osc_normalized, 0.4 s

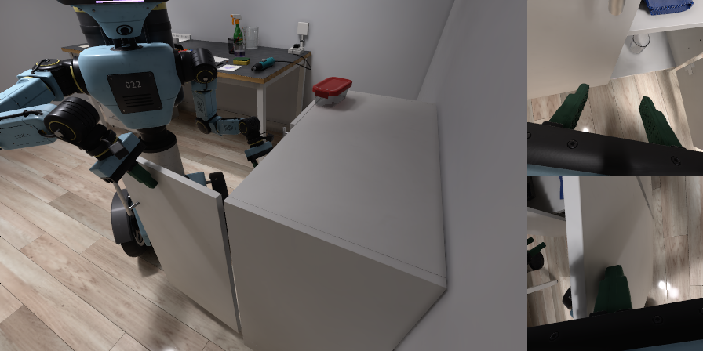R 484 36 759, 1 46 -89, 75 -59 -30, 0. L 238 428 527, 55 21 -81, 37 -93 1, 66. Camera 1031 168 1155, -76 23 -61, 29 96 -1

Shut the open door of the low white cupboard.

[-0.181, 0.464, 0.000, 0.144, -0.215, 0.264, 1.00, 0.000, 0.000, 0.000, 0.000, 0.000, 0.000, -0.20]
